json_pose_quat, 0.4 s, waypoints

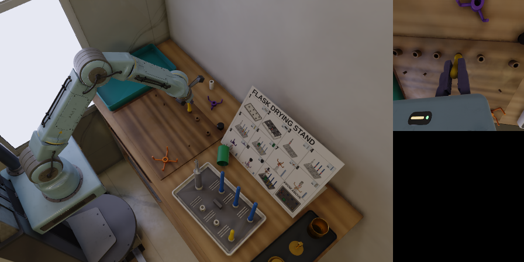R 681 -34 90, 35 10 -93, 25 -97 -1, 11. Base. Camera 246 -743 1145, 29 45 -84, 80 -60 -5
{"arm": {"position": [0.681, -0.034, 0.090], "rotation": [0.027, -0.975, -0.124, -0.182], "gripper": 0.011}, "base": [0.000, 0.000, 0.000]}

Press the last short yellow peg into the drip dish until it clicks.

{"arm": {"position": [0.681, -0.034, 0.135], "gripper": 0.000}}
